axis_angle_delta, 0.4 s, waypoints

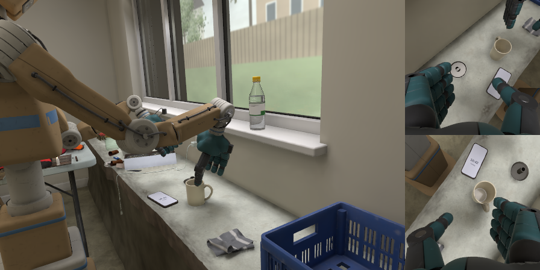R 600 -97 164, -12 32 -94, 82 57 9, 95, tips 0 -62 181, 43 59 184, 14 59 184, -14 59 184, -43 59 184. L 574 221 203, 39 -42 -82, -71 -70 2, 96, tips 0 62 181, 43 -59 184, 14 -59 184, -14 -59 184, -43 -59 184. Camera 101 -1009 547, 47 86 -22, 87 -49 -6

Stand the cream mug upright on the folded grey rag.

right position: 0.8 6.2 -3.2; rotation: -0.03 -0.44 0.90 2.9; gripper: 9.6; thumb: 0.0 0.0 0.0; index: 0.0 0.0 0.0; middle: 0.0 0.0 0.0; ring: 0.0 0.0 0.0; little: 0.0 0.0 0.0
left position: 0.0 -0.1 0.0; gripper: 9.5; thumb: 0.0 0.0 0.0; index: 0.0 0.0 0.0; middle: 0.0 0.0 0.0; ring: 0.0 0.0 0.0; little: 0.0 0.0 0.0
